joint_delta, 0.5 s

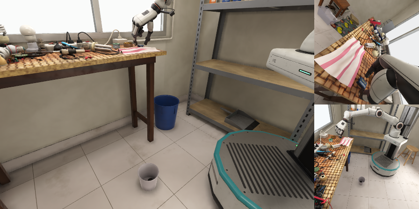R joints 39 65 41 24 63 -119, 789 -436 784, 21 -26 -94, 79 61 1, 28, tips 21 32 177, 22 100 178, 9 62 105, -14 57 94, -31 56 84. Torso joints 407. Camera 579 592 899, 8 -88 -48, -99 -10 2

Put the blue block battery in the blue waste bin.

R500504503508492495501t500500500i500500500m500500500r500500500l500500500
